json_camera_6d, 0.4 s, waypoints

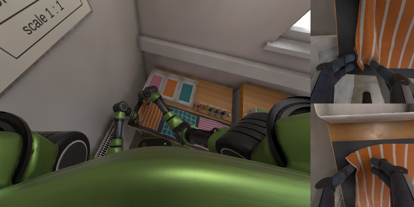R -94 -13 935, 1 40 92, 96 25 -12, 34, tips 0 -26 146, 12 25 147, -12 25 146. L -161 141 867, -1 41 91, 94 32 -13, 35, tips 0 26 146, 12 -25 147, -12 -25 146. Base. Head -3 66. Camera 877, 0 -41 -91
{"right": {"position": [-0.094, -0.013, 0.935], "rotation": [0.281, -0.881, 0.381, 0.960, 0.253, -0.122], "gripper": 0.034, "thumb": [0.000, -0.026, 0.146], "index": [0.012, 0.025, 0.147], "middle": [-0.012, 0.025, 0.146]}, "left": {"position": [-0.161, 0.141, 0.867], "rotation": [0.349, -0.854, 0.386, 0.937, 0.322, -0.135], "gripper": 0.035, "thumb": [0.000, 0.026, 0.146], "index": [0.012, -0.025, 0.147], "middle": [-0.012, -0.025, 0.146]}, "base": [0.000, 0.000, 0.000], "head": [-0.054, 1.152]}

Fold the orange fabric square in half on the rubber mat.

{"right": {"position": [-0.072, -0.022, 0.906], "rotation": [0.293, -0.877, 0.381, 0.956, 0.266, -0.124], "gripper": 0.052, "thumb": [0.000, -0.035, 0.146], "index": [0.012, 0.033, 0.146], "middle": [-0.012, 0.034, 0.147]}, "left": {"position": [-0.132, 0.130, 0.837], "rotation": [0.327, -0.864, 0.382, 0.945, 0.300, -0.130], "gripper": 0.051, "thumb": [0.000, 0.034, 0.146], "index": [0.012, -0.032, 0.147], "middle": [-0.012, -0.033, 0.146]}, "base": [0.000, 0.000, 0.000], "head": [-0.055, 1.150]}
